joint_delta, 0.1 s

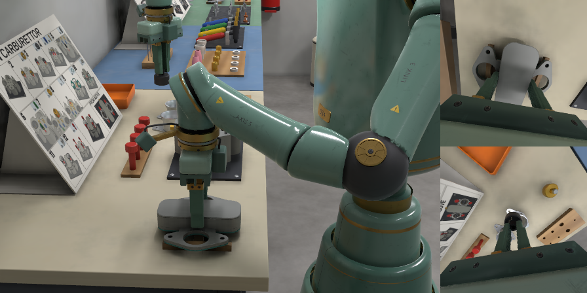R joints 107 71 -117 107 -116 88 -118, 423 -392 129, 0 1 -100, -80 -60 0, 13. L joints 44 31 -50 103 97 -131 82, 439 175 41, 0 0 -100, -28 -96 0, 60. Torso joints 374. Base. Camera 590 1008 529, -20 -89 -40, -98 22 -1

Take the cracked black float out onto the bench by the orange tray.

R491520487444510474456497 L501500499500502499502494
